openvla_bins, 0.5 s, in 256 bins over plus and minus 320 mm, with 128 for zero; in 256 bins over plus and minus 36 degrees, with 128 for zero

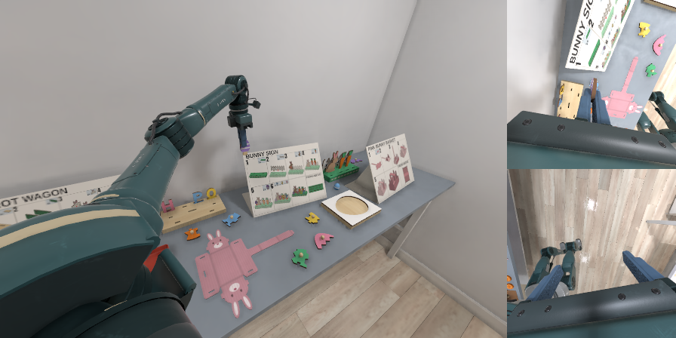R 458 233 -59, 0 87 50, 75 33 -57, 110. L -42 -103 677, 8 85 53, 46 44 -77, 5. Base. Head 41 30. Camera 591, 0 -87 -50

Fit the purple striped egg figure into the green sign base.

128 128 128 128 128 128 255 129 130 129 128 128 128 0 128 128 128 128 128
